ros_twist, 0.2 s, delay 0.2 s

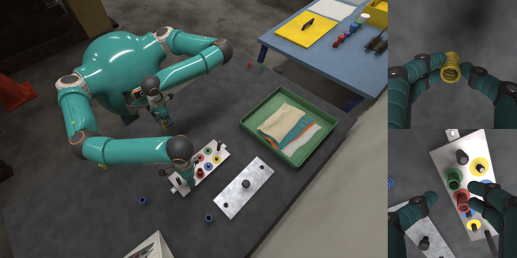R 628 -88 128, 0 0 -100, -95 30 0, 37, tips 0 -28 146, 12 26 147, -12 27 147. L 361 -11 103, 1 0 -100, 99 17 1, 16, tips 0 17 145, 12 -15 147, -12 -18 146. Base. Camera 810 -165 777, -42 30 -86, 64 77 -5

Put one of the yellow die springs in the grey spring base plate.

right_twist: {linear: {x: -0.054, y: -0.151, z: 0.029}, angular: {x: 0.00, y: -0.01, z: 0.10}}
right_gripper: {position: 0.039}
right_thumb: {thumb_x: 0.000, thumb_y: -0.008, thumb_z: 0.000}
right_index: {index_x: 0.000, index_y: 0.010, index_z: 0.000}
right_middle: {middle_x: 0.000, middle_y: 0.007, middle_z: 0.000}
left_twist: {linear: {x: 0.150, y: 0.050, z: 0.066}, angular: {x: -0.01, y: 0.00, z: 0.07}}
left_gripper: {position: 0.001}
left_thumb: {thumb_x: 0.000, thumb_y: -0.006, thumb_z: 0.000}
left_index: {index_x: 0.000, index_y: 0.000, index_z: 0.000}
left_middle: {middle_x: 0.000, middle_y: 0.000, middle_z: 0.000}
cmd_vel: {linear: {x: 0.000, y: 0.000}, angular: {z: 0.00}}
